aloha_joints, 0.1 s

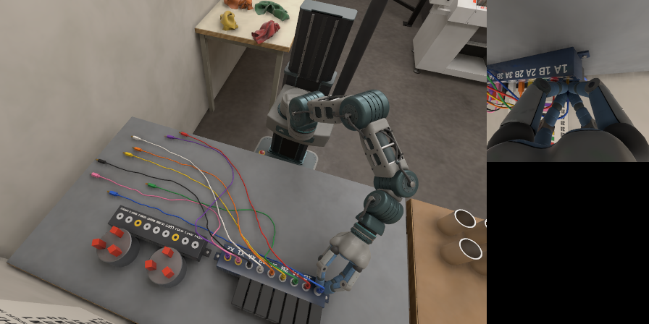R joints -25 -24 42 84 52 14 -11, 749 295 81, 80 -24 -55, 57 57 60, 8, tips 0 -13 158, 13 0 158, 0 14 159, -14 0 158. Torso joints 514. Base. Camera 929 117 806, -52 -22 -83, -42 91 2
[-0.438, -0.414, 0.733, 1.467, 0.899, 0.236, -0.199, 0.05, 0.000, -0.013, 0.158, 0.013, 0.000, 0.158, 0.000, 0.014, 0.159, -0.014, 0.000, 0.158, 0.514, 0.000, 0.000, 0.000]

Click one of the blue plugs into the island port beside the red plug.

[-0.437, -0.414, 0.740, 1.468, 0.897, 0.231, -0.192, 0.00, 0.000, -0.013, 0.157, 0.013, 0.000, 0.157, 0.000, -0.011, 0.143, 0.012, 0.000, 0.142, 0.514, 0.000, 0.000, 0.000]
